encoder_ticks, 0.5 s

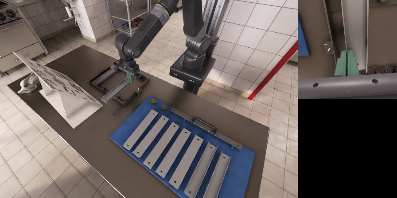R joints 17 37 87 0 56 -16, 511 -206 969, 1 0 -100, -2 -100 0, 1. Torso joints 480. Base. Camera 923 223 1510, -51 -37 -78, -57 82 -2
2243,2466,3038,2050,2684,1868,1,480,0,0,2048

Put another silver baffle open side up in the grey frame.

2417,2478,3015,2052,2696,1688,0,480,0,0,2048
